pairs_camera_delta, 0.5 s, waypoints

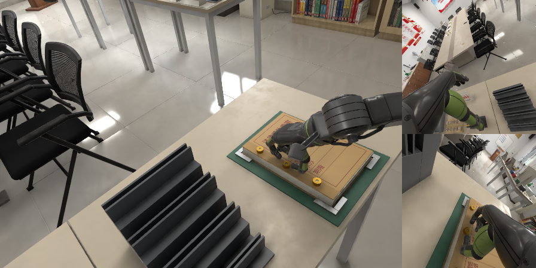R 209 72 669, 16 73 66, -59 -46 66, 18, tips 17 24 106, 17 70 108, 7 44 67, -10 41 59, -21 39 53. L -145 -108 197, 16 73 66, 83 26 -49, 96, tips 15 12 123, 21 -106 124, 4 -106 125, -13 -107 122, -28 -104 102. Camera 567, -16 -73 -66

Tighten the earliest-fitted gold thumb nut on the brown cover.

R: position x=-25 y=-23 z=+12 rotation rx=-2.2 ry=-9.7 rz=-9.0 grip=-1 thumb thumb_x=+0 thumb_y=+0 thumb_z=+0 index index_x=+0 index_y=+0 index_z=+0 middle middle_x=-1 middle_y=+0 middle_z=+7 ring ring_x=+0 ring_y=-1 ring_z=+6 little little_x=+1 little_y=+0 little_z=+4 | L: position x=+0 y=+0 z=+0 rotation rx=+0.1 ry=+0.0 rz=+0.0
